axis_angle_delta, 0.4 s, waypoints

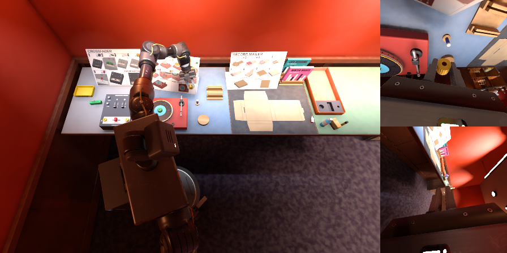R 222 -173 154, 91 41 -6, 6 2 100, 10. L 423 578 178, 8 -48 -87, 91 -33 26, 30. Base. Camera 139 -187 1273, 14 39 -91, 94 -35 -1

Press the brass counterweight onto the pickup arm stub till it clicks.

right position: 0.0 0.0 0.1
left position: -0.6 -0.1 -0.7; rotation: -0.02 -0.09 -1.00 0.5; gripper: 0.0
base: 0.0 0.0 0.0
